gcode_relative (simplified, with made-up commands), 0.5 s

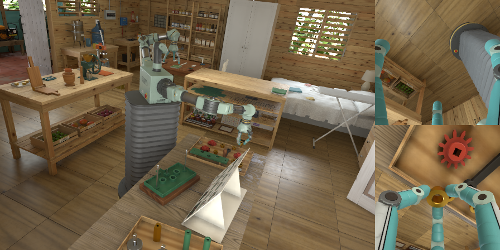R 461 -579 88, 0 0 -100, -76 65 0, 27, tips 0 -21 146, 19 11 146, -20 11 146. L 329 438 414, 0 0 -100, 44 -90 0, 142, tips 0 82 147, 71 -41 147, -71 -41 147. Base. Camera -601 -1759 910, 42 80 -43, 90 -42 10

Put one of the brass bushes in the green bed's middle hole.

T1 G91 G1 X-3.6 Y-0.2 Z27.3 A0.0 B0.0 C0.2 S12.1
T1 M100 (thumb) 0.0 2.5 -1.5
T1 M100 (index) -3.0 -1.5 -2.5
T1 M100 (middle) 3.0 -1.5 -2.5
